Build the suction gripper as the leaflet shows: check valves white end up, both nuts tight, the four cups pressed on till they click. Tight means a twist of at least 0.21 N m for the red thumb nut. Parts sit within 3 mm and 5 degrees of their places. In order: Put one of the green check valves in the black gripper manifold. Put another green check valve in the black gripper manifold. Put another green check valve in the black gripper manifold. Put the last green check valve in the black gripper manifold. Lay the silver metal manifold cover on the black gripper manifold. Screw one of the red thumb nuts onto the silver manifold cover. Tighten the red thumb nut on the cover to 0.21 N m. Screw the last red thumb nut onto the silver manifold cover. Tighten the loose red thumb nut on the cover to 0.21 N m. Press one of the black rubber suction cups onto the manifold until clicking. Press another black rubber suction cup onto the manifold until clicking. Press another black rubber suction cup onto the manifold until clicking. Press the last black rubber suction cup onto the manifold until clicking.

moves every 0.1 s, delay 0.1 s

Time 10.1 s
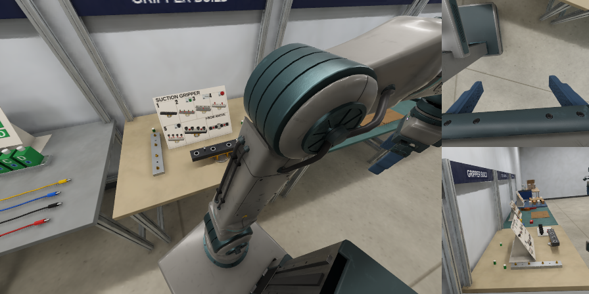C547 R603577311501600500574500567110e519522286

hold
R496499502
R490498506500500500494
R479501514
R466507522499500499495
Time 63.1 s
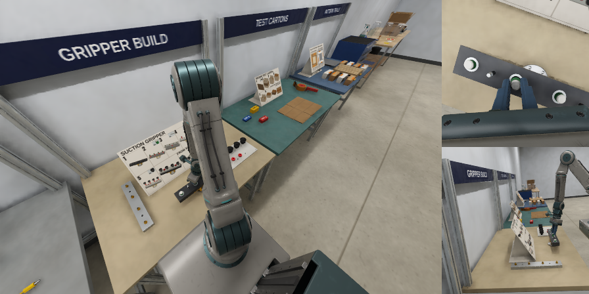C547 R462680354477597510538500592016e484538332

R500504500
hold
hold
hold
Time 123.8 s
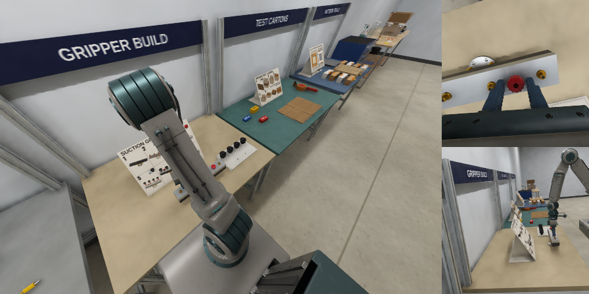C547 R454678347499600500426500433036e463537317

R500500500500443500500
R500500500500443500500e517498512
R500500500500443500500
R500500500500444501500
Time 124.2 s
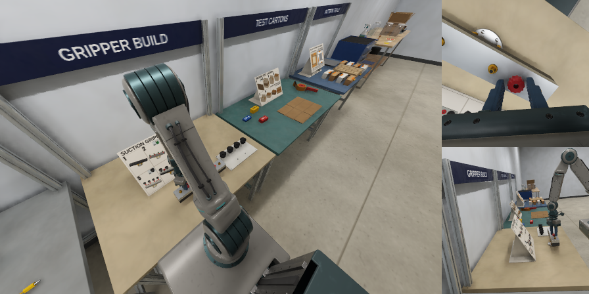C547 R454678347500600500487500401036e467537320

R500500500500444500500
R501500500500444500500
R500500500499443500500
R500501499499443500500
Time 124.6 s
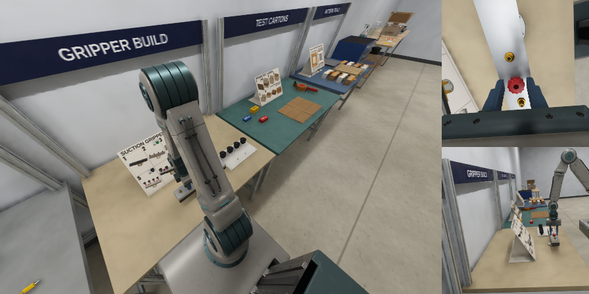C547 R454678347499600500571500430036e474537325

R500501500500444500500
R500500499500444500500
R500500500500444500500
R501500500500443500500
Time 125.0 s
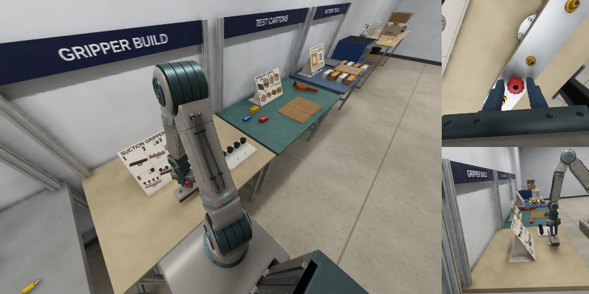C547 R454678347500600499600500493036e478537328

R500500500500443500500e517503513
R500500500500444500500
R500500500500444500500
R500501500500444500500
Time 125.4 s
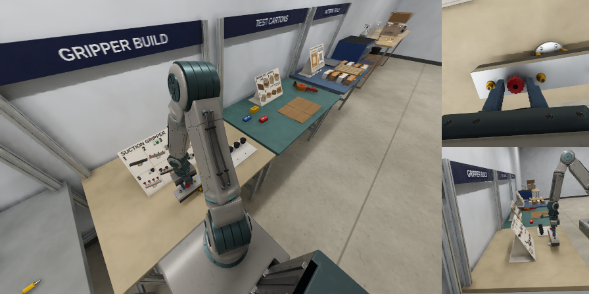C547 R454678347501600500566500575036e485539334

R500500500500444500500
R500500500500443500500
R500500500500443500500e520508514
R500500500500443500500
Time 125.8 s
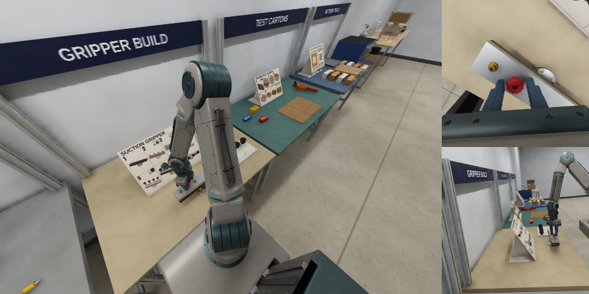C547 R454678347501600500500500600036e490540337

R500500500500444500500
R500500500500444500500
R500501499500443500500
R500500500500443500500e519511514
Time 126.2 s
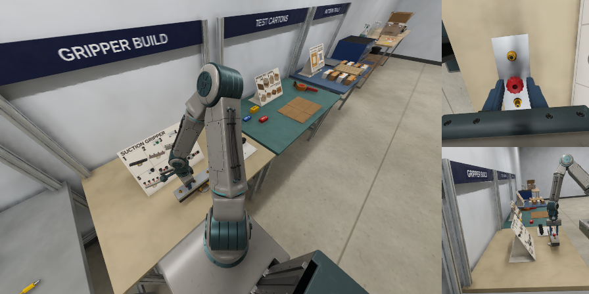C547 R454678347501600501421500561036e500545344

R500500500500443500500
R500500500500444500500
R500501500500443500500
R500500500500443500500e517513511
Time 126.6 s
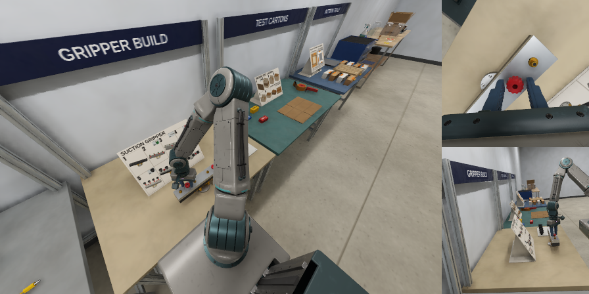C547 R454678347500600501400500494036e505549348

R500500500500447500500
R500500500500466500500
hold
R500500500500498500500
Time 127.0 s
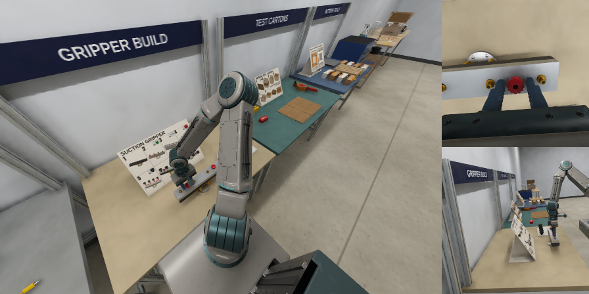C547 R454678347500600501428500430036e510553352

R500500500500500500464
hold
R500500500
hold
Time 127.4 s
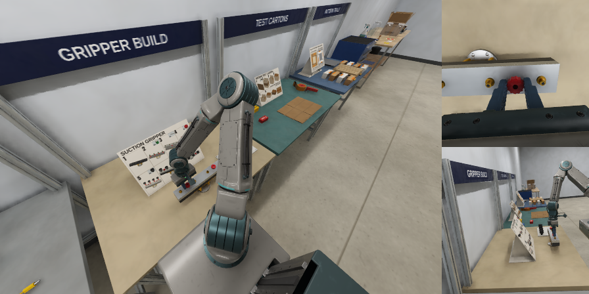C547 R454678347500600501429500430027e511553352

hold
hold
R500500500500523500500
R500500500500546500500
R500500500500556500500e487489491
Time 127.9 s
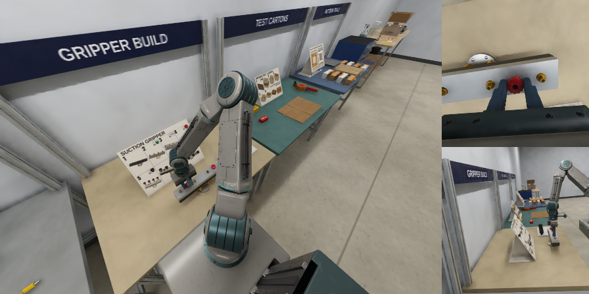C547 R454678347500600501411500455027e508551350

R500500500500557500500
R500500500500557500500
R500500500500557500500
R500500500500557500500e485490488
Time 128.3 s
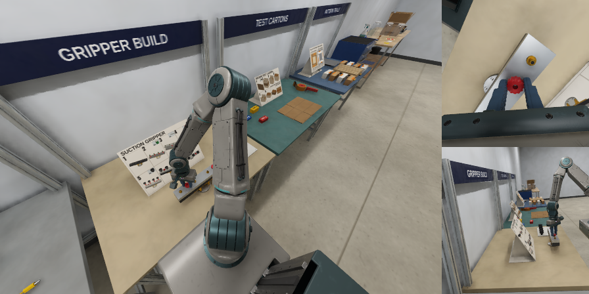C547 R454678347500600501403500525027e503547347

R500500500500557500500
R500500500500557500500
R500500500500557500500
R500500500500557500500e483492489
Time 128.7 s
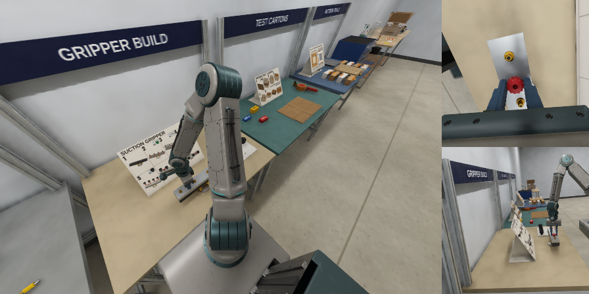C547 R454678347501600500461500592027e494542340

R500500500500557500500
R499500500500556500500
R499500500500556500500
R499500500500557500500
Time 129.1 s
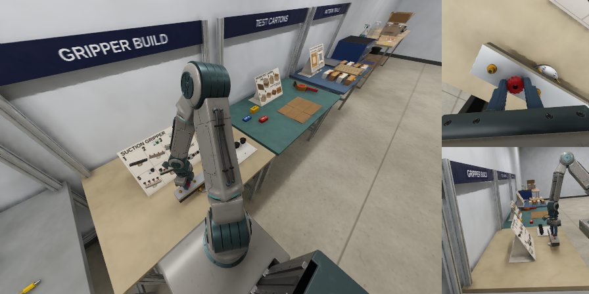C547 R454678347501600500540500592027e487540336

R499500500500557500500
R499500501500557500500e487497490
R500500501500557500500
R500500501500557500500
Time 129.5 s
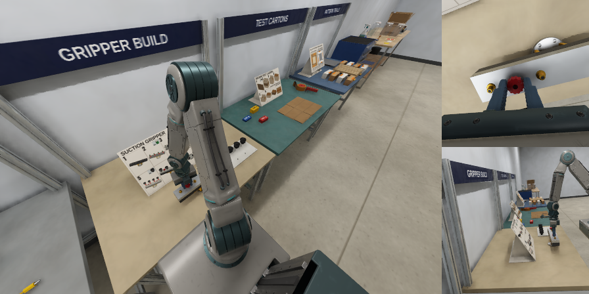C547 R454678347500600499591500542027e482538332

R500500501500556500500
R500500501500556500500
R500500501500557500500
R500500500500557500500
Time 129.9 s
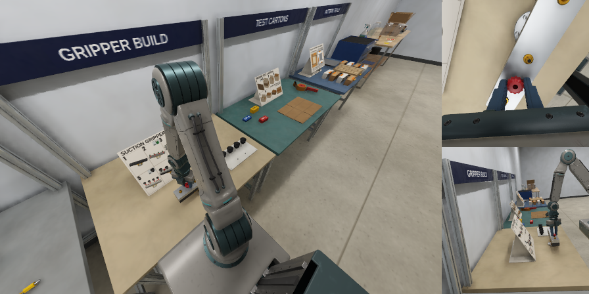C547 R454678347500600499593500463027e476537328

R500500500500557500500
R500500500500556500500e490500493
R500500500500556500500
R500500500500557500500
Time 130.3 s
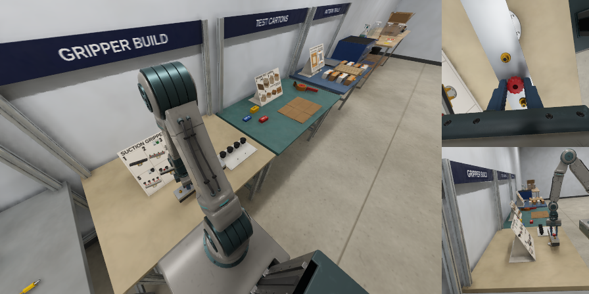C547 R454679346499600500527500404027e470537323

R500500500500557500500
R500500500500556500500
R500500500500556500500
R500500500500556500500
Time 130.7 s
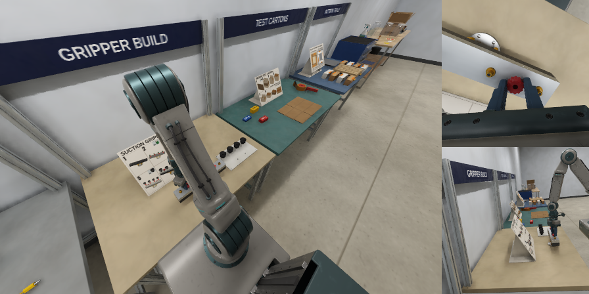C547 R454679347499600500457500410027e466537320

R500500500500553500514
R500500500500534500509
R500500500500513500500
hold
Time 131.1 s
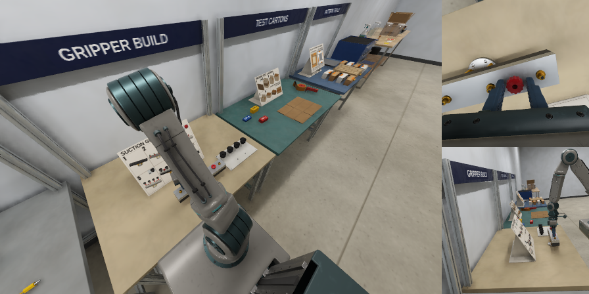C547 R454679347500600501413500451036e460538316

R501500500500496500500
R500500500500477500500
R500500500500456500500
R500500500500445500500
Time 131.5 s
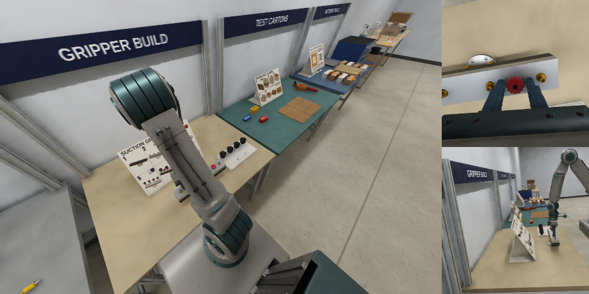C547 R454679347499600501432500426036e462538318

R500500500500443500500
R500500500500443500500
R500500500500443500500
R500500500499444500500e517499512
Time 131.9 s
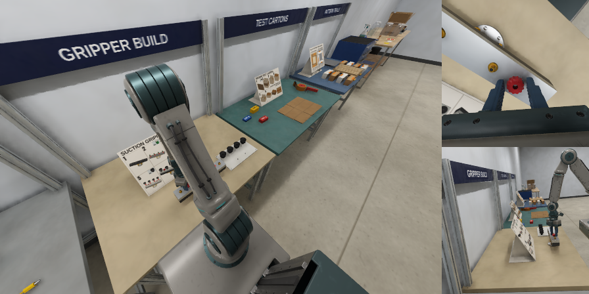C547 R454679347499600500508500400036e467537321

R500500500499444500500
R501500501500444500500
R500500500500444500500
R500500499500444500500
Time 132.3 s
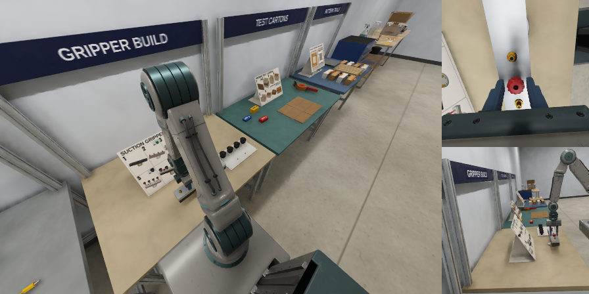C547 R454678347500600499578500437036e473537325

R500500500500443500500
R500500500499443500500
R500500500499444500500
R500500500500444500500
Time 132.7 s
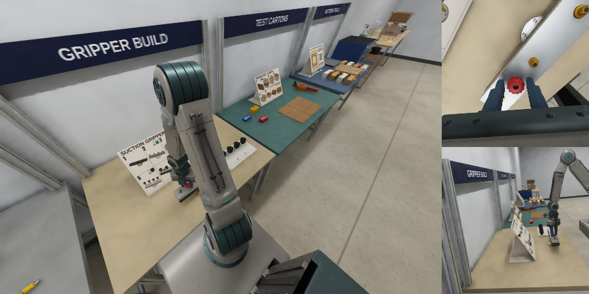C547 R454678347501600499599500514036e478538329

R501500500500444500500
R500500500500443500500e518503513
R500500500500443500500
R500500500500444500500
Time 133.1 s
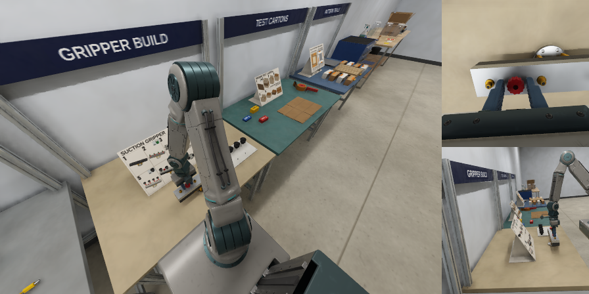C547 R454678347501600500565500576036e483538333

R500500500500444500500
R500500500500444500500
R501500500500443500500
R500500500500443500500e521508515
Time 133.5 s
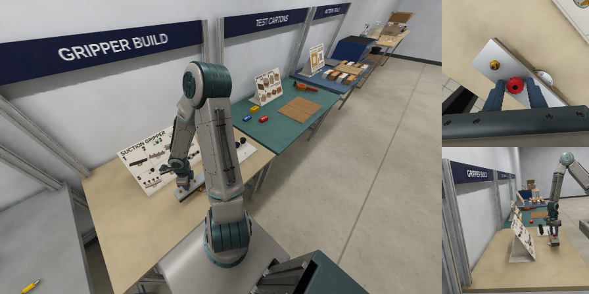C547 R454678347501600501490500600036e490540337

R500500500500444500500
R500500501500444500500
R500500500500443500500
R500500500500443500500
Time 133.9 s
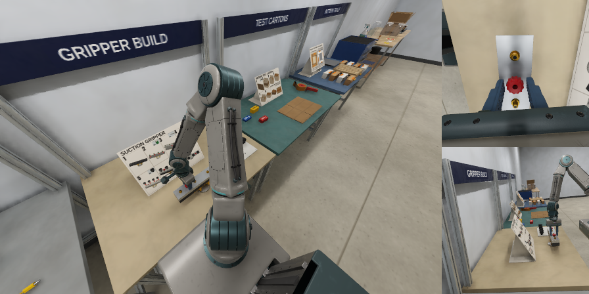C547 R454678347500600501415500552036e499545344

R500500500500443500500e519512513
R500500500500443500500
R500500500500444500500
R500500500500444500500
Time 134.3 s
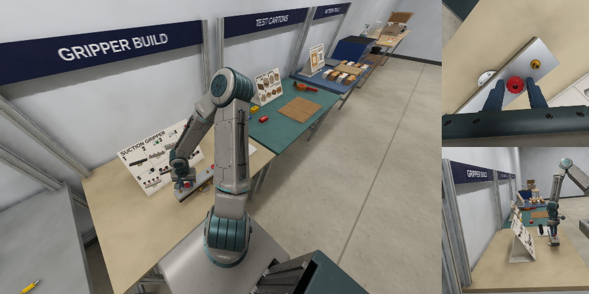C547 R454678347500600501403500474036e506550349

R500500500500447500500e515512511
R500500500500465500500
hold
hold
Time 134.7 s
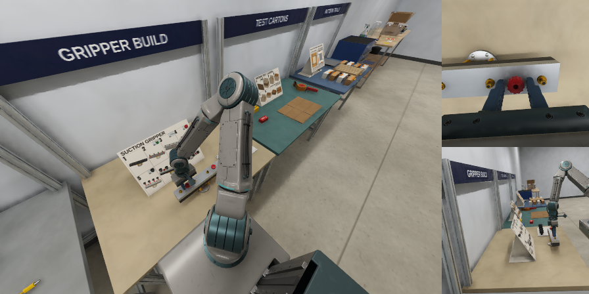C547 R454679347499600501429500430036e510553352

R500500500500500500464
R500500500
hold
hold
hold
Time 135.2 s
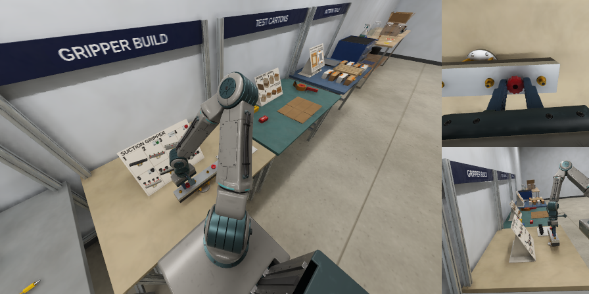C547 R454679347499600501429500430027e510553352

hold
R500500500500523500500
R500500500500546500500
R500500500500556500500
R500500500500557500500e486489490
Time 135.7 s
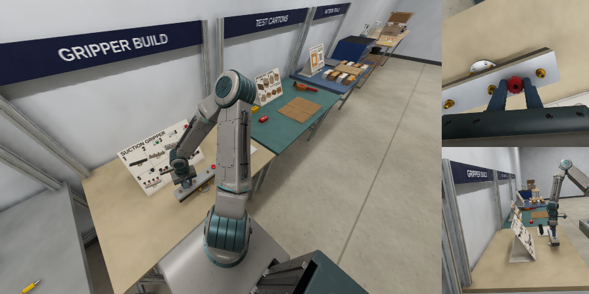C547 R454679347500600501403500474027e506550349

R500500500500557500500
R500500500500557500500
R500500500500557500500
R500500500500557500500e484491488
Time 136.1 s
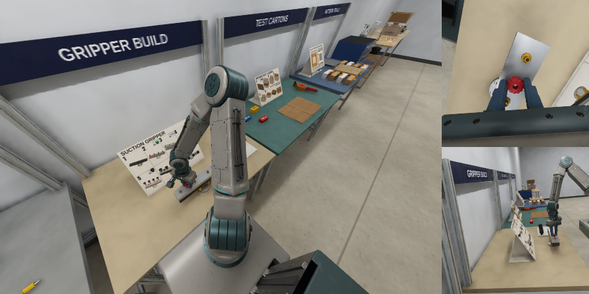C547 R454679347500600501410500544027e501546346

R500500500500557500500
R499500500500557500500
R499500500500557500500
R499500500500557500500
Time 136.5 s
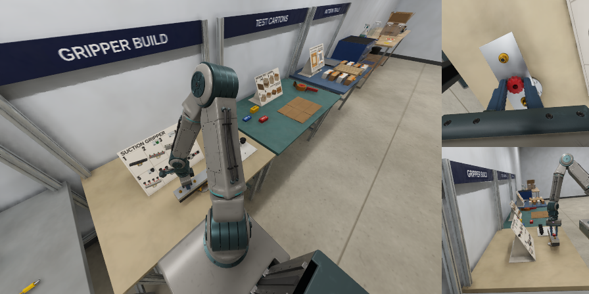C547 R454679347501600501480500598027e492541339

R499500500500557500500
R499500500500557500500e486496491
R499500501500557500500
R499500501500556500500
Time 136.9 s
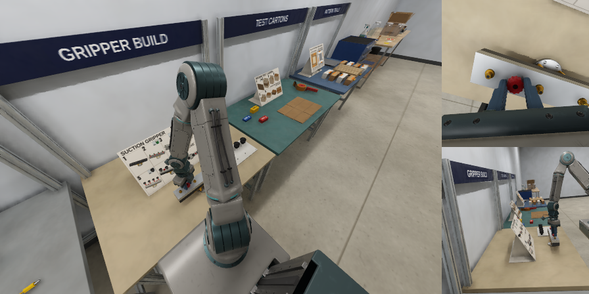C547 R454679347501600500550500587027e487540335

R499500501500556500500
R499500501500557500500
R499500501500557500500
R499500501500557500500
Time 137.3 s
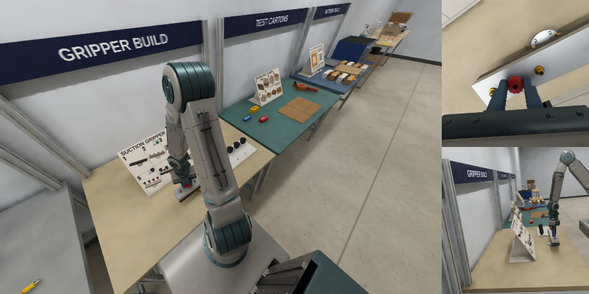C547 R454679347501600499597500523027e480538331

R500500501500557500500
R500500501500557500500
R500500501500557500500
R500500501500557500500
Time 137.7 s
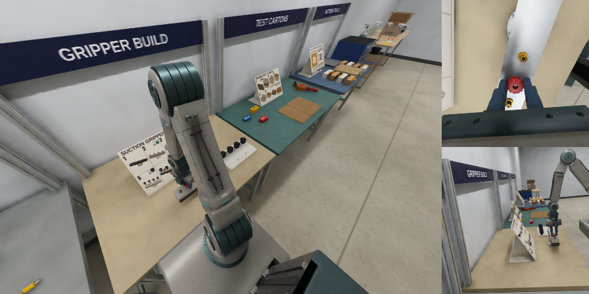C547 R454679347500600499578500437027e473537326

R500500501500557500500
R500500501500557500500
R500500501500557500500e490501493
R500500501500557500500
